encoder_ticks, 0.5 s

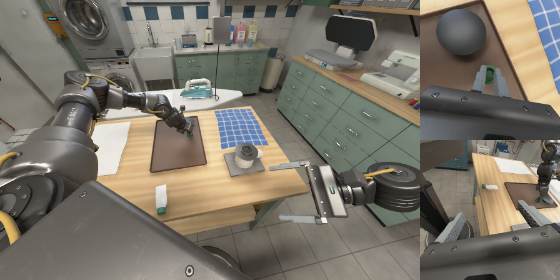R joints 57 40 -42 134 -64 19 -131, 345 -56 261, -26 85 -46, 78 46 42, 110. L joints 95 54 -124 95 -33 -22 -53, 632 427 55, 56 2 -83, 4 -100 0, 16. Torso joints 804. Base. Camera 122 36 621, 62 31 -72, 45 -90 0
2698,2502,1567,3570,1317,2269,561,110,3128,2660,637,3128,1668,1800,1450,16,804,0,0,2048

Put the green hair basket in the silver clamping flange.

2697,2502,1568,3571,1317,2269,562,110,3145,2666,642,3138,1647,1804,1456,7,804,0,0,2048
